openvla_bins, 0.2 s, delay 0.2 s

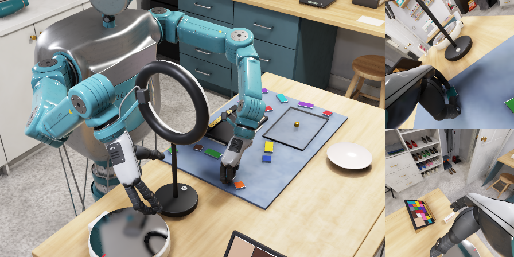R -71 109 1045, 57 43 70, -5 87 -49, 96, tips 15 -12 123, 21 106 124, 4 106 125. L 112 153 1537, 1 83 56, 46 -51 73, 13, tips 17 -26 106, 18 -64 108, 7 -44 74. Base. Camera 1010, -1 -82 -57

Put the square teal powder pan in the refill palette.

128 128 128 128 128 128 255 128 128 128 128 128 128 128 128 128 130 110 129 128 129 129 0 128 127 128 128 129 127 128 128 127 128 128 128
